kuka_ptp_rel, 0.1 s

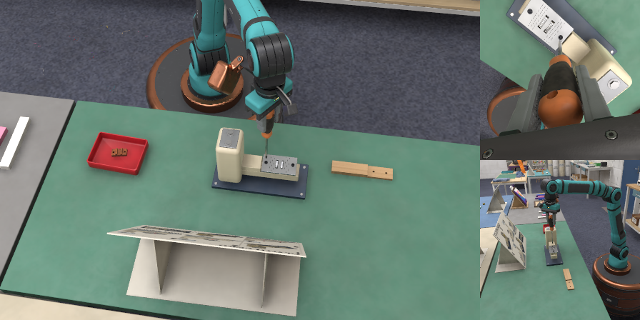R joints -24 14 67 0 99 151, 722 289 256, 1 0 -100, 79 -61 0, 33. Camera 1519 351 1295, -54 -9 -83, -14 99 -2

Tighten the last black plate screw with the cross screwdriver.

PTP_REL {A1 -0.04, A2 0.13, A3 -0.19, A4 -0.04, A5 0.21, A6 -5.69}
GRIP(1.4)
